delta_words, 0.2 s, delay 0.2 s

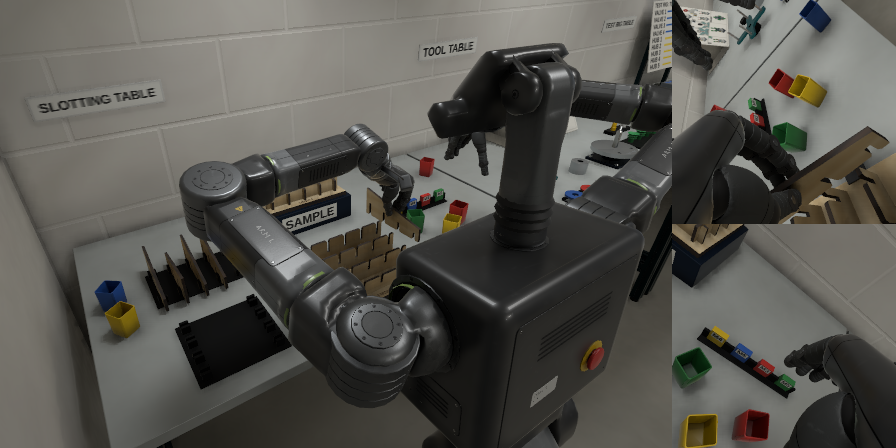R 320 430 975, 0 100 0, -54 0 84, 96, tips 15 -12 123, 21 106 124, 4 106 125, -13 107 122, -28 104 102. L 124 488 844, -9 98 19, -79 5 -61, 0, tips 15 -40 124, 24 -55 125, 7 -55 125, -10 -43 56, -22 -42 51. Base. Camera 634, -1 53 85, 100 1 0

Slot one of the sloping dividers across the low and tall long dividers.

R right 0 tipaway 0 L right 13 down 13 near 3 cw 5 close 1t502478491i498511496m498512494r500501501l500500500 B500500500
